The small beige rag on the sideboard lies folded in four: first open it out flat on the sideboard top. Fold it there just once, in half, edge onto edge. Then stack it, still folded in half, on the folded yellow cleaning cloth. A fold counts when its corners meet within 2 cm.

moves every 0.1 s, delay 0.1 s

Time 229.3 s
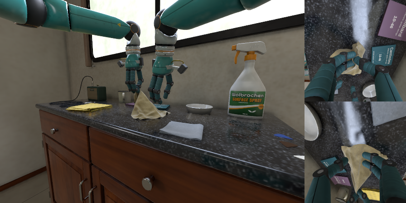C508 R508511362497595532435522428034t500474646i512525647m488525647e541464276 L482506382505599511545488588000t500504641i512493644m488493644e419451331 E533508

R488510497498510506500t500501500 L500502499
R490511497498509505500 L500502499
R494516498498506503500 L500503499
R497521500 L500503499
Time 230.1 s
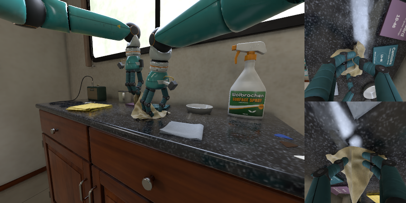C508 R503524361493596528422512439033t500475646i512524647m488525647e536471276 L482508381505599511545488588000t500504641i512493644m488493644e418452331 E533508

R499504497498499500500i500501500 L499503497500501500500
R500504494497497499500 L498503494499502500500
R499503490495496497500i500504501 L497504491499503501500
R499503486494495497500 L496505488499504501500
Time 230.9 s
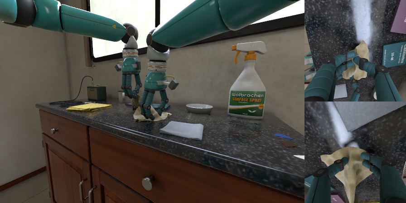C508 R502525353495599516429508431031t500475646i512521645m488525647e536470276 L479512373504600508553491585000t500504641i512494644m488493644e414452329 E533508

R497504484492494497500i500509503 L494507486499504501500
R497504485493494497500 L496505488498504501500
R498504488495495498500i500509503 L497504491498503501500
R499504492497497499500 L498503495499502501500
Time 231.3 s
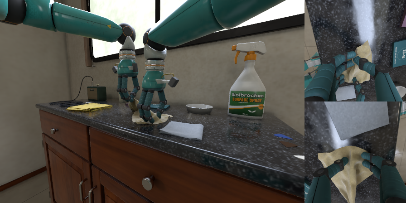C508 R501526346499600505435503424032t500475646i512523646m488525647e533469275 L477514367503600506558493581000t500504641i512494644m488493644e410452327 E533508

Ri500508502 L499501497
Ri500508502
Rm500500499
Ri500508502
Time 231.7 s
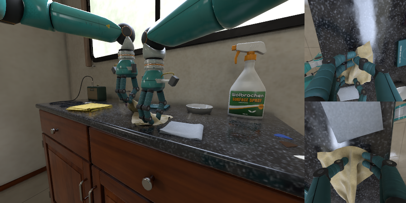C508 R501526344499600502437501422032t500475646i512524647m488524646e533469275 L477515365503600505560494580000t500504641i512494644m488493644e410452327 E533508

hold
Rm500500501
Rm500500501
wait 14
R499504500499500500500
R500505500499500501500t500502500i500501501m500498500
R499505499499499501500t500507498i500496499m500495498
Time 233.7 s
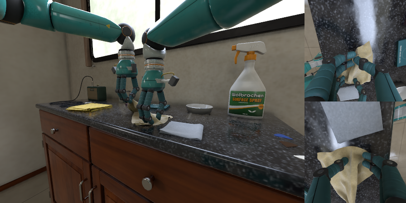C508 R501526344499600501437500423032t500475646i512525647m488524647e532469275 L477515365503600505560494580000t500504641i512494644m488493644e410452327 E533508

Rt500514495i500490497m500490497
R499504500t500517494i500486496m500487496 L500501501
Rt500511497i500490498m500491498
Rt500502500i500496500m500496500
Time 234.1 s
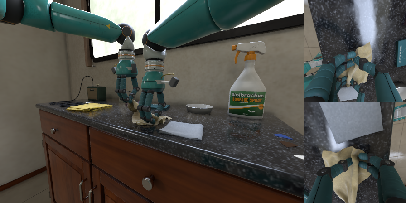C508 R501527344498600500437499422006t500490641i512514643m488513643e531470275 L477515365503600505560494580000t500504641i512494644m488493644e410452327 E533508

Rt500497503i500500502m500500502
Ri500502502m500501502
Rt500495503i500504502m500504502
Rt500493503i500505503m500505502
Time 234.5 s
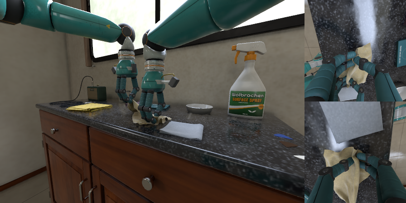C508 R501526344498600500437499422005t500489643i512512644m488511644e531470275 L477515365503600505560494580000t500504641i512494644m488493644e410452327 E533508

Rt500492503i500505503m500506502
Rt500498501i500502501m500501501
Rt500509497i500495498m500493498
Rt500517493i500489496m500486495
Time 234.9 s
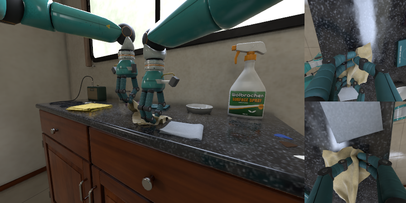C508 R501526344498600501437499422010t500486644i512513645m488514646e531470275 L477515365503600505560494580000t500504641i512494644m488493644e410452327 E533508

Rt500518491i500487495m500485494 L500500500
Rt500511495i500491497m500491496
Rm500491497
Rt500511495i500491497m500490496
Rt500514493i500489496m500487495
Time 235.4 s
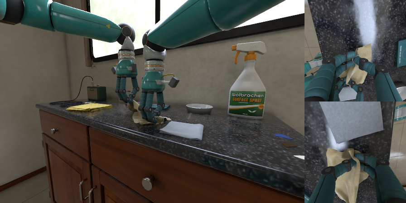C508 R501527344498600500437499422000t500496641i512507643m488507644e531470275 L477515365503600505560494580000t500504641i512494644m488493644e410452327 E533508

Rt500516490i500487494m500485493
Rt500517490i500486494m500484493
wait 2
Rt500518489i500486493
hold
R500496501m500484492
R501490501 L500500501
R501482503502499499500 L500497503
R504477506504498499500 L500494505501499499500
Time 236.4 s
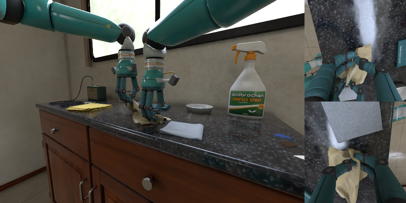C508 R501525344498600500437499422000t500496641i512506644m488506644e531469275 L477515365503600505560494580000t500504641i512494644m488493644e410452327 E533508

R506473510507497498500 L500489508502497499500
R508470515509496498500 L500486512502496499500
R509472518510495498500 L500485515501496498500
R510478519511495497500 L500486517502496498500
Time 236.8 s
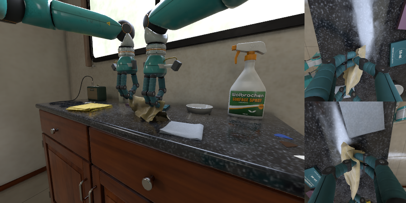C508 R503513348501599510441509420000t500496641i512506644m488506644e534463275 L477511369504600507557492582000t500504641i512494644m488493644e410451327 E533508

R510485518512495497500 L499491516502496498500
R509491516510495497500 L499495514502497499500
R505497510506497498500 L500498509501498499500
R501499503
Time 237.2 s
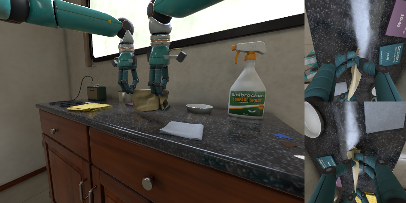C508 R508505357503596526448524418000t500496641i512506644m488506644e539460275 L477506376506599510552488585000t500504641i512494644m488493644e412451328 E533508

R501500500
hold
hold
hold
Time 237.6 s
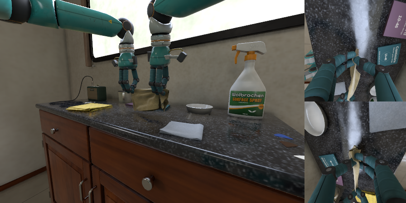C508 R508505357504596528449526418000t500496641i512506644m488506644e540460276 L477506377507599510551488585000t500504641i512494644m488493644e412451328 E533508

hold
hold
hold
hold
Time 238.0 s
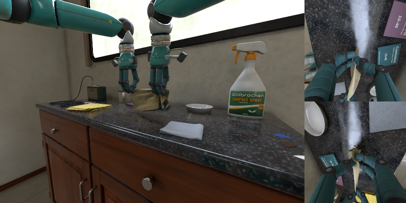C508 R508505357504596528449526418000t500496641i512506644m488506644e540460276 L477506377507599510551488585000t500504641i512494644m488493644e412451328 E533508

hold
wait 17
R500504500501500497500 L499504500505500498500
R500508499502501494500 L498509499508500496500
R498513496500501494500 L496513497508499495500
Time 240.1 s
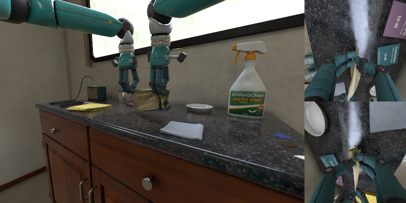C508 R508506358506596529449528418000t500496641i512506644m488506644e540460275 L477507377508599513551485585000t500504641i512494644m488493644e411451327 E533508

R496516494499501494500 L495516495507500496500
R493519489499501494500e498504500 L492518489506500496500t500483490
R490519483499501495500 L489519484506500496500
R488519479501500496500 L486520480506500497500
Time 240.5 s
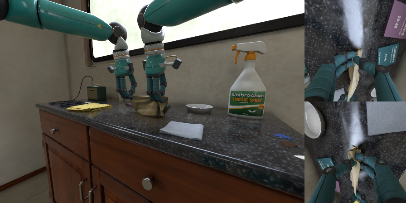C508 R506513355515595529451532419000t500496641i512506644m488506644e538462275 L475513374514596523550473582000t500504641i512494644m488493644e403451322 E533508

R487520477504500496500 L485520478506500497500
R488519477505500497500 L486518478505500497500
R489516478504500498500 L486517480504500497500
R490514482503500498500 L489513483504500497500
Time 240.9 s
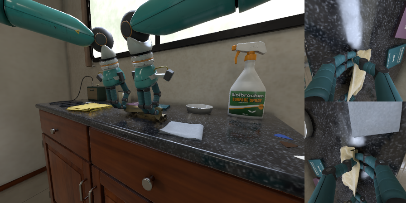C508 R501521346520592533453539421000t500496641i512506644m488506644e544465276 L470521365519593532548463579000t500504641i512494644m488493644e394451314 E533508

R493510487503500498500 L491509487504499498500
R496505492 L494505493
hold
hold
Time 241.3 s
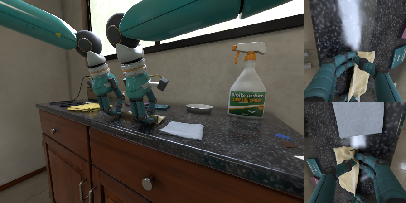C508 R498525340522590538454544423000t500496641i512506644m488506644e546467276 L466525359521591536547458578000t500504641i512494644m488493644e390449308 E533508

hold
R501500499
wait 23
Rt500517490m500485493 Lm500516493
R500499500t500508495i500494497m500493496 Lt500493496i500506497m500508497
R500498499t500491502i500508501m500507501 L499499500t500510502i500492501m500493501
R500498497t500480504i500517503m500516502 L498498499t500520504i500484502m500485502
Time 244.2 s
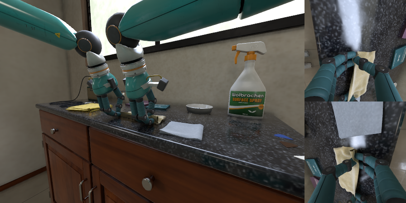C508 R498525340522590537454544423000t500496641i512506644m488507644e546467276 L466526359521591536547458578000t500504641i512493644m488492645e389449308 E533508

R499497496t500478504i500518503m500518502 L497497497t500522504i500482502m500483502
R497494496t500486503i500512502m500512502 L498494495t500514503i500488502
R495488494497500502500t500495501i500505501m500505501 L497488494497500501500t500505501i500495501m500495501
R496482494493500504500i500501500m500501500 L496483494493500504500m500499500
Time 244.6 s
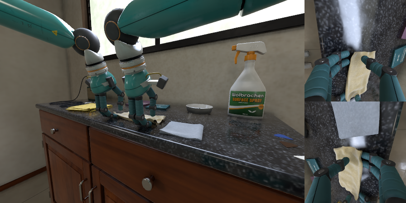C508 R497523339522590537454543423030t500476645i512523647m488523646e546466276 L465524358521591536547458578030t500525645i512477646m488477647e388449307 E533508

R498478497489501506500 L498478497489500507500
R500477500487501508500t500496500i500504500m500504500 L501477499486499507500t500503500i500496500m500497500
R503479500491503509500e504491499 L502483501488493504500m500496500
R507483499496505509500e515492499 L503490503493486500500i500497500
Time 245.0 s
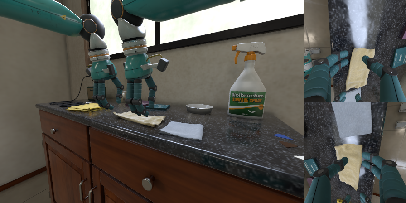C508 R496514337514596523450527418033t500474646i512525647m488525647e545462276 L464515356513597522549474583034t500526646i512475647m488475647e391449309 E533508

R510486498499506510500 L503494504495482498500
R511487499500507510500 L504494505496481498500
R514490501499507509500 L504495505496482499500
R515492502498507509500 L503495505496482499500
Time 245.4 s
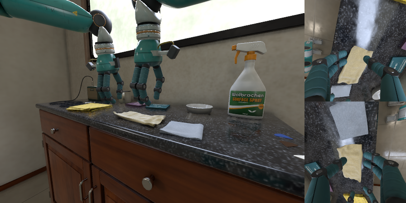C508 R499507336502598520440517422039t500471646i512528647m488528647e554460276 L465511358510598516526482595039t500528646i512472647m488472647e394449313 E533508

R516495502498507509500 L504496505496481499500
R517496502499507509500 L504497506496481499500
R517497502498507509500 L505498506496482499500
R516498503498506509500 L504498506497482499500
